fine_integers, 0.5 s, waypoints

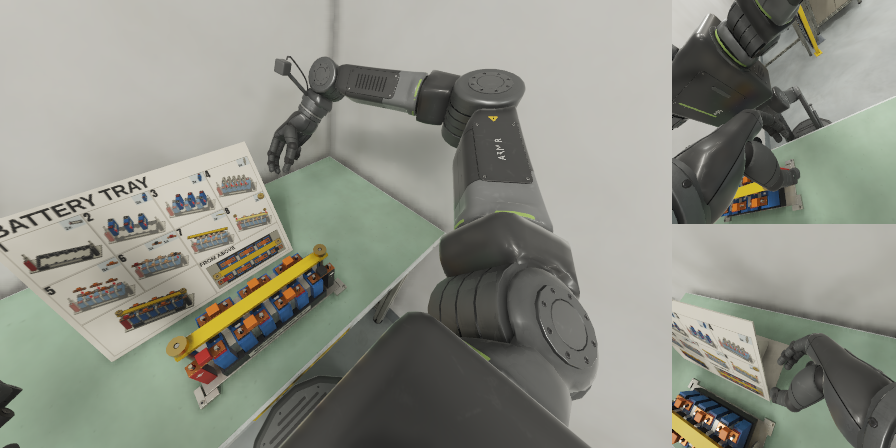R 523 -283 203, -41 60 -68, 89 10 -44, 36, tips 15 21 124, 23 72 126, 6 72 125, -10 40 66, -22 39 59. L 298 190 223, 0 0 -100, 99 17 0, 50, tips 15 -14 124, 24 -79 125, 6 -80 125, -10 -40 66, -21 -39 59. Base. Head -42 45. Camera 85 -55 530, 48 -47 -74, -67 -74 4
52337,-28258,20301,-16930,-16026,-1653,3611,1526,2108,12435,2330,7220,12566,635,7218,12533,-998,4006,6568,-2162,3930,5921,29832,19009,22262,20236,24014,-34,5027,1529,-1411,12420,2357,-7923,12529,644,-7955,12538,-971,-4045,6593,-2145,-3902,5937,0,0,0,-7321,7868

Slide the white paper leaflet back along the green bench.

54024,-26052,18669,-17551,-14128,-2473,3619,1537,2084,12437,2333,7239,12569,632,7244,12563,-999,4008,6578,-2143,3931,5928,29824,18997,22262,20237,24014,-43,5018,1499,-1360,12394,2374,-7912,12491,640,-7961,12534,-977,-3976,6526,-2106,-3933,5927,4,-2,2,-7293,7870
